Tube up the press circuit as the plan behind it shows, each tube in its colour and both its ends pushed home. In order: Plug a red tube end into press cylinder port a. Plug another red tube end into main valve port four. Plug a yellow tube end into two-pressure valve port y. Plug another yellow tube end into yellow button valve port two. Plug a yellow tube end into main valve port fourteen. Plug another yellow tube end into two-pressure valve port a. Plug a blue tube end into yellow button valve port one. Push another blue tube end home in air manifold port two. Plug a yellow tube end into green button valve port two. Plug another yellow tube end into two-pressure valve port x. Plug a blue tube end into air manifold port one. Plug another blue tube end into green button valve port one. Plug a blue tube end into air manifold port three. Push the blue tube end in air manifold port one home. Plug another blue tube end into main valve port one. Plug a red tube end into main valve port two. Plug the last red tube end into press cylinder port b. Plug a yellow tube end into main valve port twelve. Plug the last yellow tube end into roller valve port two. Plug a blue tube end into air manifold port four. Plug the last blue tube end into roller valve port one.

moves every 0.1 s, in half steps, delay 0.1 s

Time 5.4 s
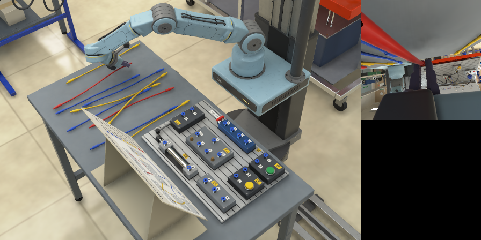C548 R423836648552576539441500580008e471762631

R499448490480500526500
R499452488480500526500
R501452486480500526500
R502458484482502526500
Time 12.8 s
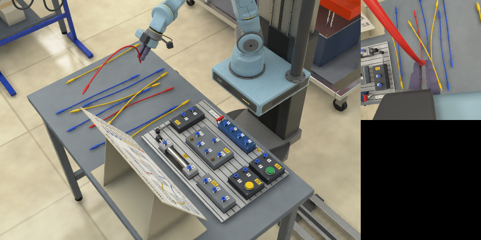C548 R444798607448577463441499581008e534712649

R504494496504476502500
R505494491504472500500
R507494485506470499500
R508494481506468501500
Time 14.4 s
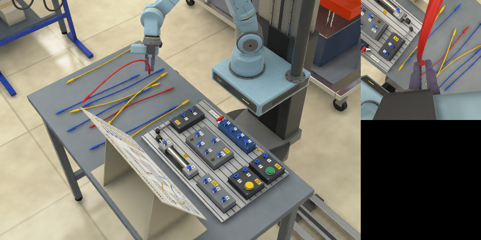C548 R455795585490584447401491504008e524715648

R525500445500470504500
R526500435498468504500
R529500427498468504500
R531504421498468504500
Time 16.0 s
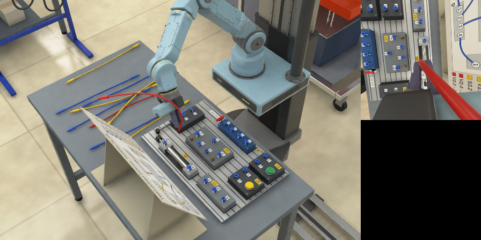C548 R484801517527582450427483433008e502735614

R520554436501496488500
R513568447502498484500
R505574465502500482500
R502572484501500484500
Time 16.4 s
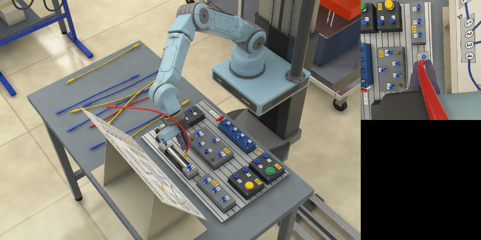C548 R488813502536580452428491431008e497748600

R499558494501500488500
R498540498501500492500
R500520500
hold
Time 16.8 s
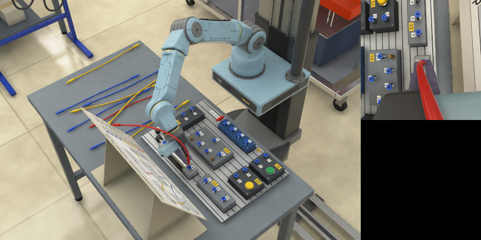C548 R488826499544577453428499431008e491759596

hold
hold
hold
hold
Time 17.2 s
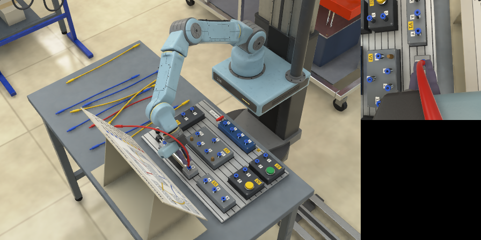C548 R488827499544577453428499431008e491759596

R503486506502504500500
R507470511502508500500
R511452515500512500500
R516446519500516498500
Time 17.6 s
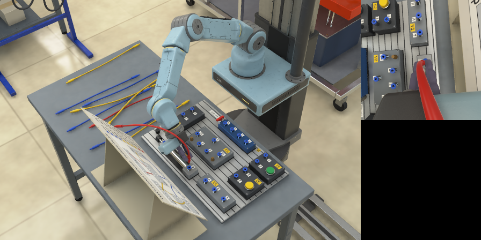C548 R489822501542577452425500434008e492755597

R518446522498520498500
R516452525498524498500
R516464525498526496500
R518474520497526494500
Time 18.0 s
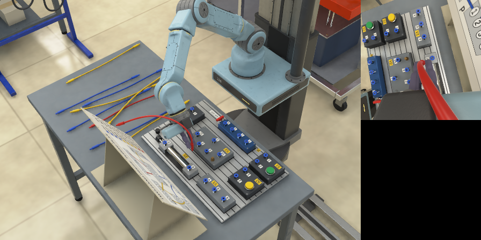C548 R494810506533575443414500450008e499740607

R518478518495528494500
R518482518495526494500
R516484519495526494500
R513488515495526494500
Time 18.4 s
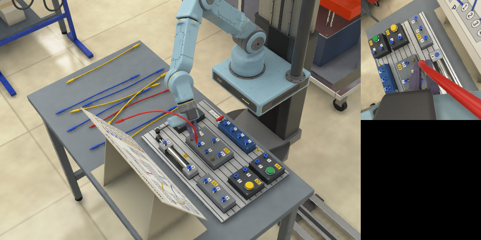C548 R497807510525572435406503466008e503734613

R513490513495528494500
R511490513495528494500
R511492511495528494500
R509494509495528494500
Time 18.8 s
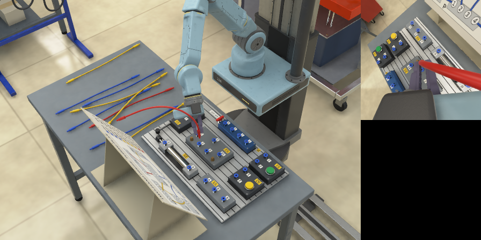C548 R500804513514569429401507487008e508729618

R505496506498526496500
R500498502498528496500
R500502496500528496500
R495504492500528496500
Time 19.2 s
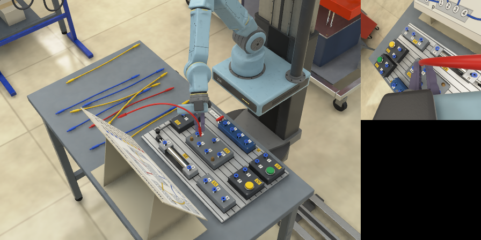C548 R500804514501567425401510508008e512726620

R493506489500528496500
R489510487502528498500
R486510483502528498500
R488510481500528498500
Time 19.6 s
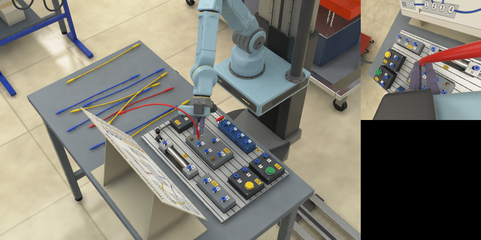C548 R498805511487567427405513529008e519724615

R484514479502528498500
R484516479502526498500
R486518481504522500500
R487518485506518501500
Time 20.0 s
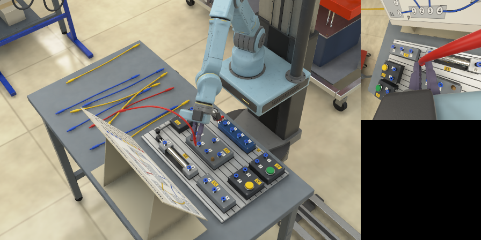C548 R494809506473569433414514549008e533726602

R490516483506516501500
R488526483506516501500
R486544477513514505500
R486556477515510507500
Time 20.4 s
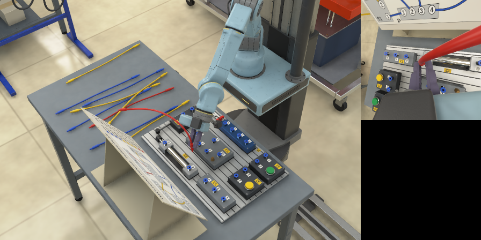C548 R491816502464572441420510560008e549732588

R490556479515506507500
R489550487513504505500
R495536488511502505500
R495522492
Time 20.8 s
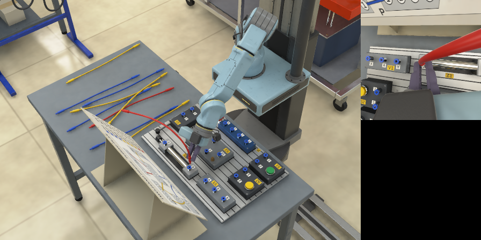C548 R490825499460576448422502563008e555741578

hold
hold
hold
hold
